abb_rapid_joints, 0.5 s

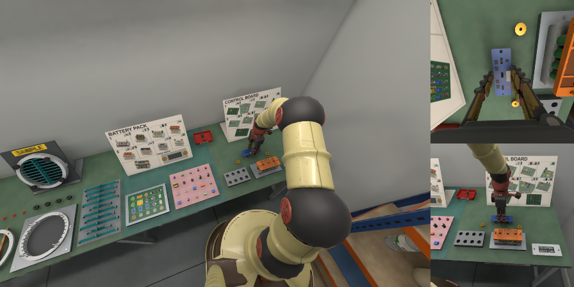R joints 9 16 55 75 0 34 -115, 582 -84 42, 0 0 -100, -96 -28 0, 42. Torso joints 259. Base. Camera 50 187 938, 55 -3 -83, -5 -100 0
MoveAbsJ [8.7,15.8,54.8,75.0,-0.2,34.2,-114.6], vmax, fine, tool0;
g_MoveTo 42.3;
Set_torso [258.8];
Set_base [0.0,0.0,0.0];

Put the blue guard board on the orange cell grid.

MoveAbsJ [8.6,15.0,54.5,75.4,-0.2,35.0,-114.5], vmax, fine, tool0;
g_MoveTo 36.1;
Set_base [0.1,0.1,0.0];
